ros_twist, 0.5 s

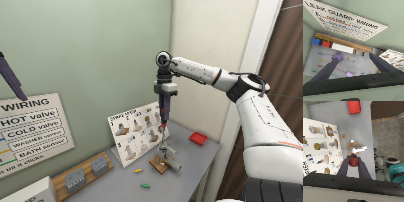R 409 -432 317, -1 -4 -100, -94 34 0, 31. L 567 63 459, 31 -8 -95, 33 -93 19, 128. Base. Camera 136 -66 554, 66 -67 -33, -71 -70 0

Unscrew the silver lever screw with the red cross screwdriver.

right_twist: {linear: {x: 0.000, y: 0.000, z: -0.010}, angular: {x: 0.00, y: 0.01, z: 0.70}}
right_gripper: {position: 0.000}
left_twist: {linear: {x: 0.000, y: 0.000, z: 0.000}, angular: {x: 0.00, y: 0.00, z: 0.00}}
left_gripper: {position: 0.128}
cmd_vel: {linear: {x: 0.000, y: 0.000}, angular: {z: 0.000}}
